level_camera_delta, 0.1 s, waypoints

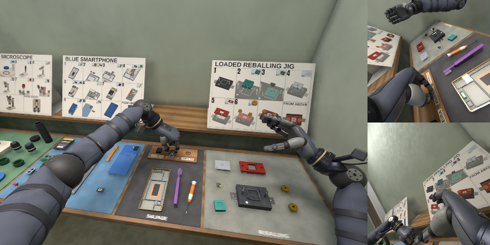R 270 318 418, -96 6 27, 22 -42 88, 96, tips 15 -12 123, 21 106 124, 4 106 125, -13 107 122, -28 104 102. L -54 493 509, 0 100 -2, -99 0 10, 0, tips 15 -39 124, 16 -59 125, 7 -45 63, -10 -43 56, -22 -41 51. Base. Camera 1325, 0 56 83, 100 0 0

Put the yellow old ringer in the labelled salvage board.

R500500500500500500500 L505511536506499500500t502485495i502514495m500500500r500500500l500500500 B501500500
